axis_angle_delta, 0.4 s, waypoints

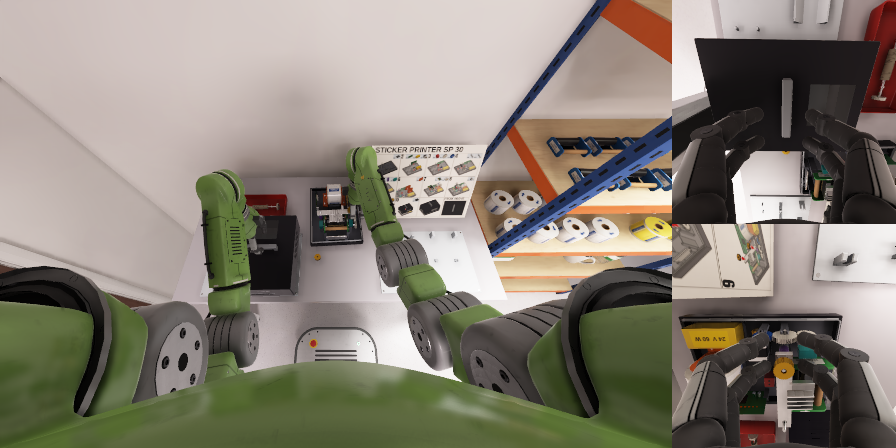R 577 -73 107, 0 0 -100, -100 -8 0, 30, tips 18 -24 146, 18 23 146, -18 24 147, -18 -24 147. L 409 253 187, 0 0 -100, 100 0 0, 46, tips 18 31 147, 18 -31 147, -18 -31 146, -18 31 147. Base. Head 0 60. Camera 100 1 827, 50 0 -87, 0 -100 0

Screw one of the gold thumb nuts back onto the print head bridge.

right position: 0.6 0.2 0.0; rotation: 0.02 0.01 1.00 19.7; thumb: 0.0 0.0 0.0; index: 0.0 -0.1 0.0; middle: 0.0 0.0 0.0; ring: 0.0 0.0 0.0
left position: 0.0 0.0 0.0; gripper: 4.6; thumb: 0.0 -0.1 0.0; index: 0.0 0.0 -0.1; middle: 0.0 0.0 0.0; ring: 0.0 0.0 0.0
base: 0.0 0.0 0.0
